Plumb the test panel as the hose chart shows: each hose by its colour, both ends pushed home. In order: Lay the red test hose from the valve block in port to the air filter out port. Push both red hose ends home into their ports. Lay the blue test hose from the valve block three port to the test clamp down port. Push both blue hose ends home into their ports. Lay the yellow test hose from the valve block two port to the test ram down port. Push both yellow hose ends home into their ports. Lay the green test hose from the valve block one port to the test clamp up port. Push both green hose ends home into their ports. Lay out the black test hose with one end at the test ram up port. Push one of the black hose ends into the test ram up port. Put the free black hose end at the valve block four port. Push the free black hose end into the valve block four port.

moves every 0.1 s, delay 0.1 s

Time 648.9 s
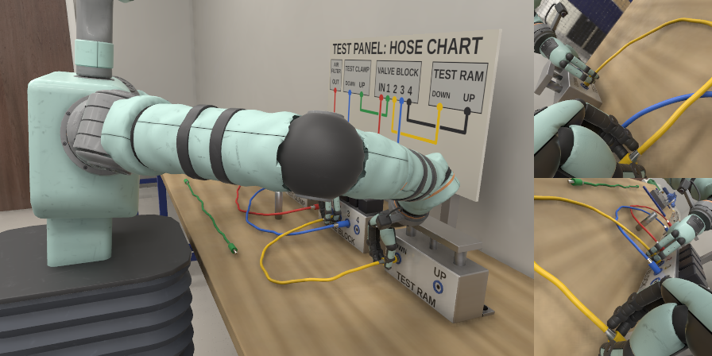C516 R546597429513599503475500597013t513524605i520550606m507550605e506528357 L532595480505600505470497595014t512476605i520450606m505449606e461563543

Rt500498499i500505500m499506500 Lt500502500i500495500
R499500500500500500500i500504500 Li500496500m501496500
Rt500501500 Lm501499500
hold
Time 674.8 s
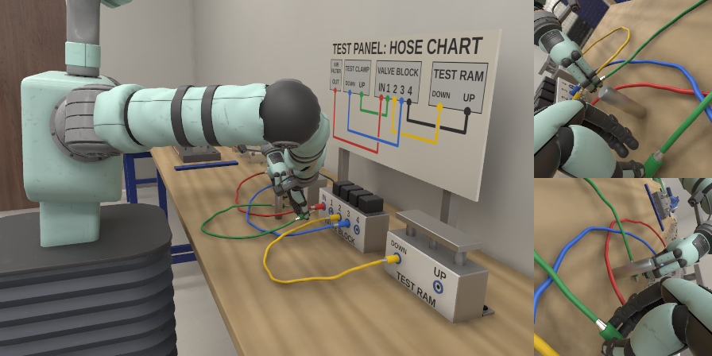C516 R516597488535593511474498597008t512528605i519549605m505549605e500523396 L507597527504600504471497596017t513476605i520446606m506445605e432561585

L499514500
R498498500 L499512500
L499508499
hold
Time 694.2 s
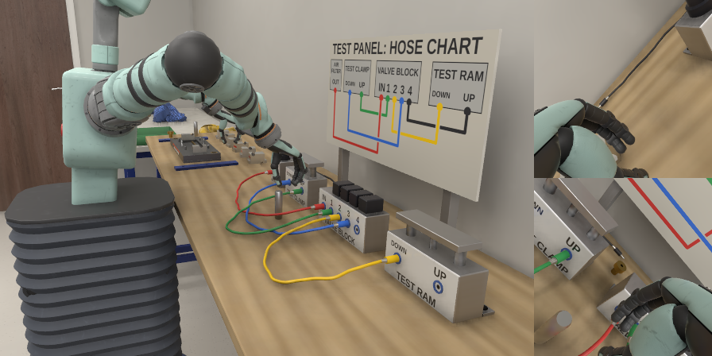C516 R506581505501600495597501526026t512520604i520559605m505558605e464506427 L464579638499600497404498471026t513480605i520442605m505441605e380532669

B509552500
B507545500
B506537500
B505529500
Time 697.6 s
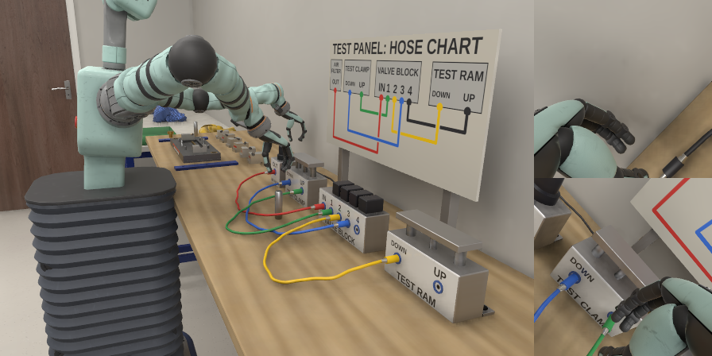C516 R501581534500600495597501526026t512520604i520559605m505558605e458506459 L526584672498600497404498471026t513480605i520442605m505441605e429547675

hold
hold
L500509499501501499500
L501521497501501497500
L502527496501500496500
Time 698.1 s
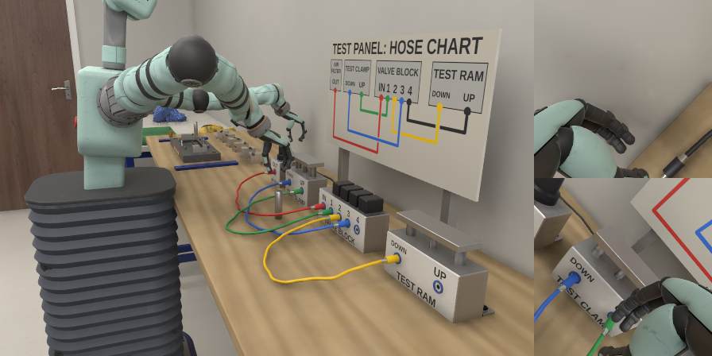C516 R501581534501600495597501526026t512520604i520559605m505558605e458506459 L527586672499600498404498471026t513480605i520442605m505441605e429548675

L502530495501500497500
L501527497
L499521499
L498514500
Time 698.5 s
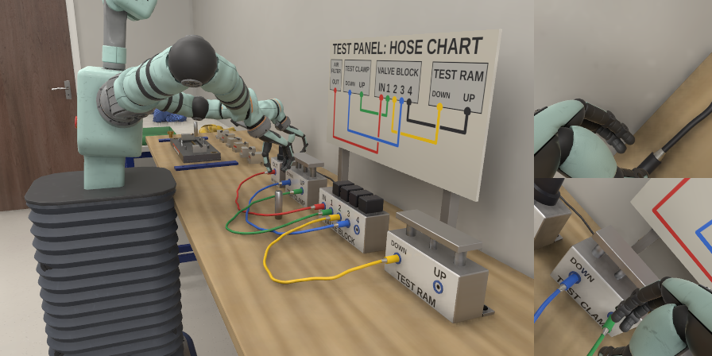C516 R501581534500600495597501526026t512520604i520559605m505558605e458506459 L528599671503600499404502472026t513480605i520442605m505441605e428554673

L498509500500500499500
L499504500
hold
hold
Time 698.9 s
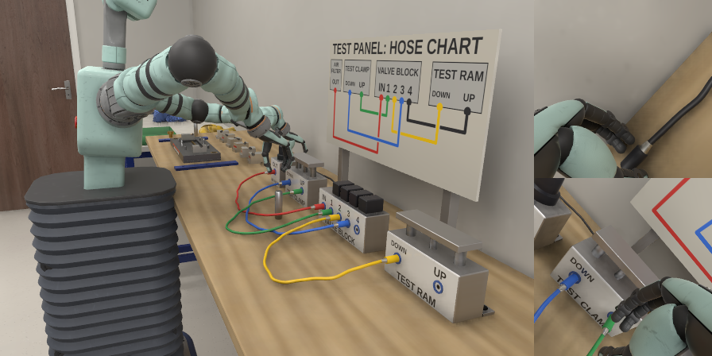C516 R501581534501600495597501526026t512520604i520559605m505558605e458506459 L528604671503600499404503472027t513481605i520442605m505441605e428556672

hold
L499501500t500494500i500505500m500505500
L499502500
Li500506500m500505500
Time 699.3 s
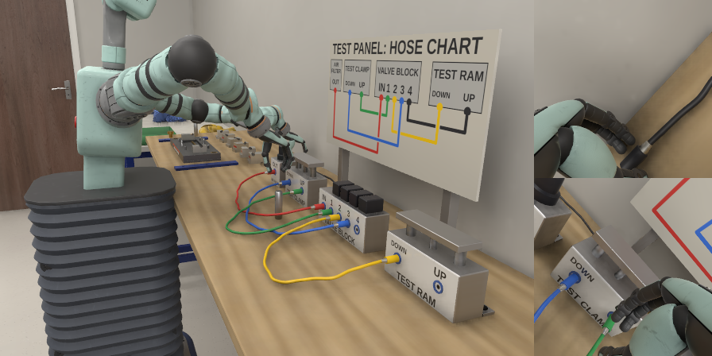C516 R501581534501600495597501526026t512520604i520559605m505558605e459506459 L528604670503600499404503472024t512480605i520444606m505443605e428556672

Lt501493500i500506500m500505500
L500503501i500506500m500505500
Lt501493499i500506499m500505500
Lt501491499i500506500m500505500
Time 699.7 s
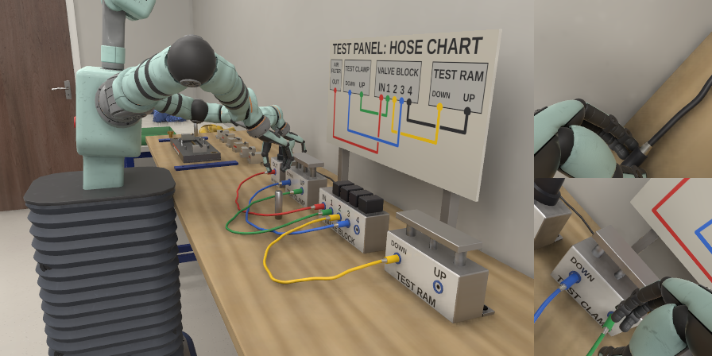C516 R501581534501600495597501526026t512520604i520559605m505558605e459506460 L528604670503600499404503472015t512478605i520451606m505450605e428556671

Lt501491499i500506500m500505500
Lt501496499i500500499m500505500
Lt501492498i499504498m500501499
Lt502485496i499506498m499503498
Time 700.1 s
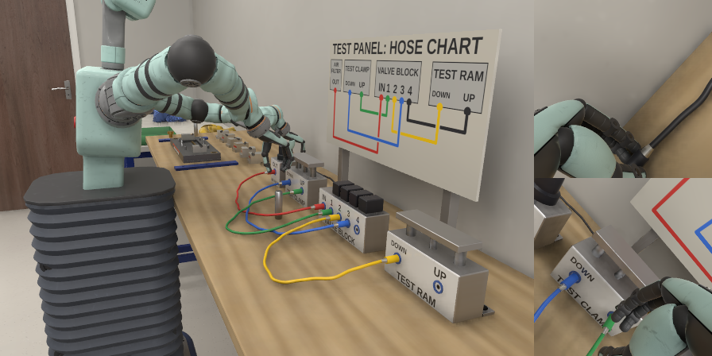C516 R501581534501600495597501526026t512520604i520559605m505558605e459506460 L528604670503600499404503472011t512477605i520454606m506454606e428556671

Lt503479493i498509497m499506496
Lt503477492i498509496m499507496
Li498510496
R500497501 L499502503
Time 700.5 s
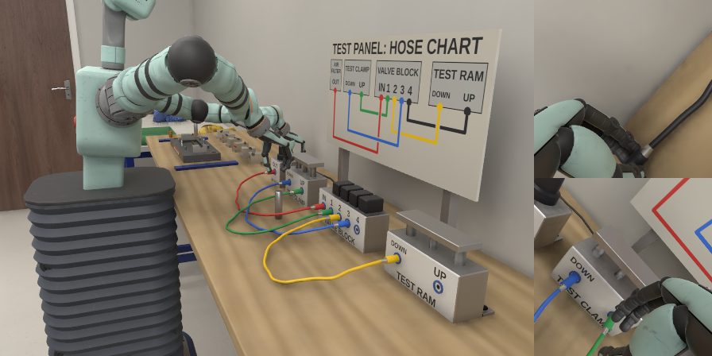C516 R501581534501600495597501526026t512520604i520559605m505558605e459506460 L528604670503600499404503472009t512475605i520455605m505454605e428556671

R504491503 L495498510
R509484506 L490494518501500501500t502479493i496510496m500508496
R513478509 L483494526501500502500
R514475509 L477497530500500503500
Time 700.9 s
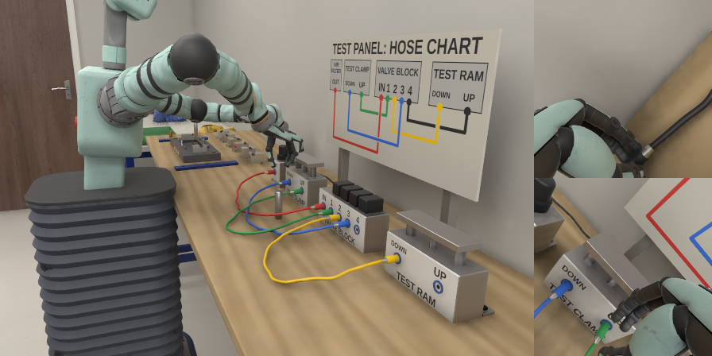C516 R504577536500600495597501526026t512520604i520559605m505558605e459505460 L526603676502600500404502472008t511475605i521454606m505453605e426556674

R511478507 L477498528501500503500
R508483504 L482498522501499503500
R505490502 L490498512
hold
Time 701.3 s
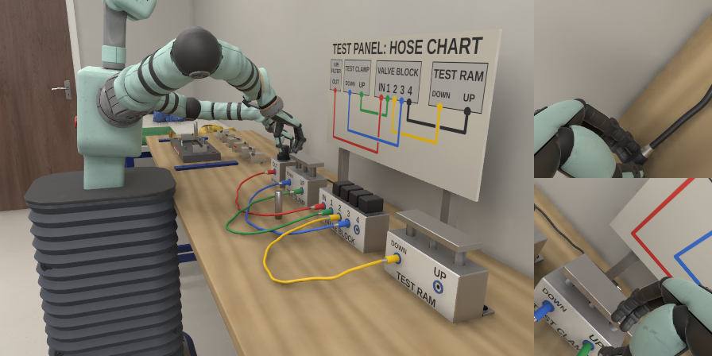C516 R509568539500600495597501526026t512520604i520559605m505558605e460503463 L517603687498600501404498471008t511475605i520454606m506453605e419555681

L499499500
hold
B500501500
B500508500
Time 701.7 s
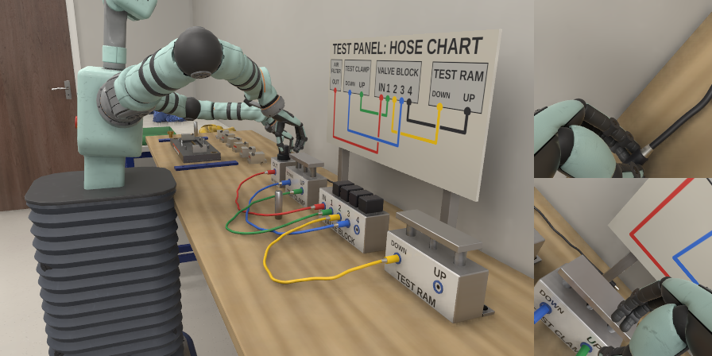C516 R510568539500600495597501526026t512520604i520559605m505558605e461502463 L517603687497600501404498471008t511475605i520454606m506453605e419555682

B500521500
B500535501
B500546501
B500554501
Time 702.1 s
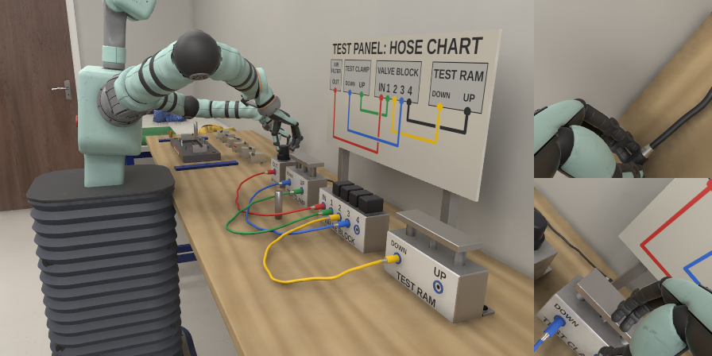C516 R507569548500600495597501526026t512520604i520559605m505558605e458502472 L513603697497600501404498471008t511475605i520454606m506453605e416555690

B499557501
Lt504480494 B499556501
B500549501
B500540500
